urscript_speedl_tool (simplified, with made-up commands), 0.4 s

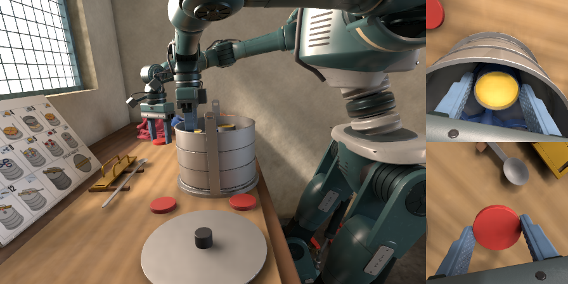R -188 209 800, 0 100 0, -83 0 55, 58. L -65 156 642, 0 100 0, 6 0 100, 60. Base. Camera 306, -2 28 96, 100 6 0

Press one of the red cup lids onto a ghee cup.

right: speedl(in_tool([0.000, 0.000, -0.034, 0.00, 0.00, 0.00]), a=5)
right: rq_move(152)
left: speedl(in_tool([0.000, 0.000, 0.000, 0.00, 0.00, 0.00]), a=5)
left: rq_move(116)
set_base([0.000, 0.000, 0.000])
